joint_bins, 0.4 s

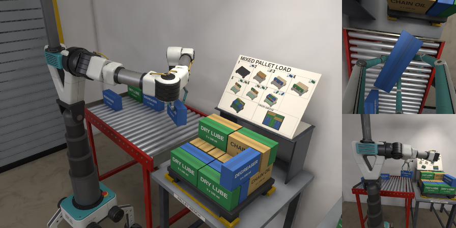R joints 62 78 -57 110 -95 97 62, 419 -376 1019, 1 -1 -100, -85 52 -2, 76, tips 0 -42 204, 40 22 199, -40 23 200. Torso joints 421. Base. Camera -629 -1253 1674, 67 58 -46, 65 -76 0

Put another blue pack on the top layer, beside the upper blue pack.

116 193 125 150 152 99 125 89 128 128 128 128 128 128 128 128 128 128 128 128 128
